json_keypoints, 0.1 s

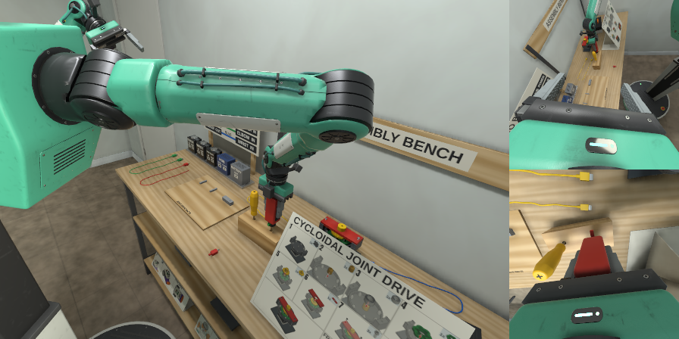R 343 -552 162, 0 0 -100, -57 -82 0, 42. L 525 5 602, -25 -78 -57, -77 52 -37, 110. Base. Camera -357 -576 721, 86 12 -50, 16 -99 4
{"right": {"points": [343.5, -552.8, 281.9, 361.0, -527.1, 162.0, 325.6, -577.8, 161.9]}, "left": {"points": [554.8, 99.1, 670.3, 474.4, 38.5, 578.2, 574.9, -28.5, 626.3]}, "base": [0.0, 0.0, 0.000]}

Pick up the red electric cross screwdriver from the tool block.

{"right": {"points": [343.4, -552.1, 286.7, 358.0, -530.7, 166.7, 328.3, -573.2, 166.7]}, "left": {"points": [554.8, 99.4, 670.2, 474.5, 38.6, 578.1, 575.0, -28.3, 626.4]}, "base": [0.1, -0.2, 0.000]}
